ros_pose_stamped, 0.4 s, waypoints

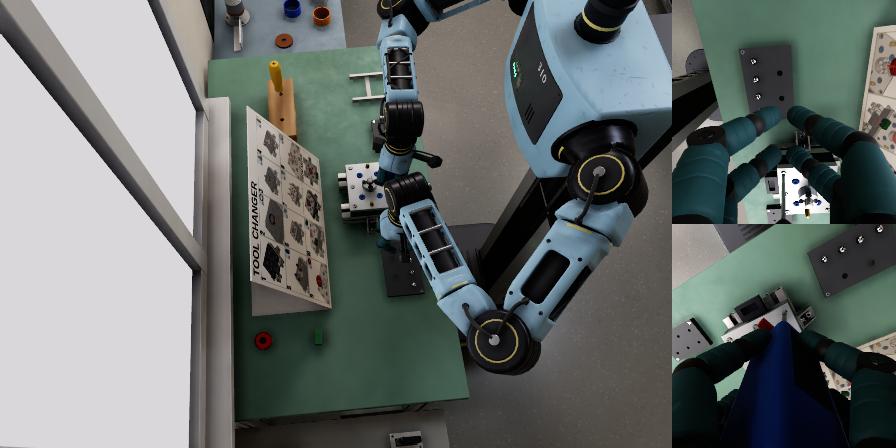R 331 -1 1059, 0 -3 -100, 44 90 -2, 18, tips 20 -16 129, 19 18 130, -19 17 130, -19 -17 130. L 340 147 1033, 0 0 -100, 100 -7 0, 3, tips 19 10 131, 19 -10 131, -19 -9 131, -19 10 131. Base. Camera 482 577 2106, -1 -41 -91, -100 8 -2
right_pose: {position: {x: 0.3314, y: -0.0007, z: 1.0593}, orientation: {x: 0.225, y: 0.974, z: -0.012, w: 0.004}}
right_gripper: {position: 0.0181}
right_thumb: {thumb_x: 0.0203, thumb_y: -0.0164, thumb_z: 0.1289}
right_index: {index_x: 0.0186, index_y: 0.0179, index_z: 0.1298}
right_middle: {middle_x: -0.0186, middle_y: 0.0167, middle_z: 0.1299}
right_ring: {ring_x: -0.0186, ring_y: -0.0165, ring_z: 0.1298}
left_pose: {position: {x: 0.3401, y: 0.1472, z: 1.0335}, orientation: {x: -0.730, y: -0.683, z: -0.002, w: 0.001}}
left_gripper: {position: 0.0034}
left_thumb: {thumb_x: 0.0186, thumb_y: 0.0100, thumb_z: 0.1311}
left_index: {index_x: 0.0186, index_y: -0.0096, index_z: 0.1309}
left_middle: {middle_x: -0.0186, middle_y: -0.0093, middle_z: 0.1306}
left_ring: {ring_x: -0.0186, ring_y: 0.0097, ring_z: 0.1308}
base: {forward: 0.0000, left: 0.0000, turn_left: 0.000}

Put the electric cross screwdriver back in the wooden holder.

right_pose: {position: {x: 0.3319, y: -0.0006, z: 1.0574}, orientation: {x: 0.222, y: 0.975, z: -0.011, w: 0.006}}
right_gripper: {position: 0.0037}
right_thumb: {thumb_x: 0.0181, thumb_y: 0.0086, thumb_z: 0.1157}
right_index: {index_x: 0.0186, index_y: -0.0210, index_z: 0.1048}
right_middle: {middle_x: -0.0186, middle_y: -0.0214, middle_z: 0.1049}
right_ring: {ring_x: -0.0166, ring_y: 0.0221, ring_z: 0.1041}
left_pose: {position: {x: 0.3406, y: 0.1471, z: 1.0334}, orientation: {x: -0.729, y: -0.684, z: -0.002, w: 0.002}}
left_gripper: {position: 0.0028}
left_thumb: {thumb_x: 0.0186, thumb_y: 0.0102, thumb_z: 0.1312}
left_index: {index_x: 0.0186, index_y: -0.0095, index_z: 0.1310}
left_middle: {middle_x: -0.0186, middle_y: -0.0094, middle_z: 0.1306}
left_ring: {ring_x: -0.0186, ring_y: 0.0096, ring_z: 0.1308}
base: {forward: 0.0003, left: 0.0004, turn_left: 0.000}
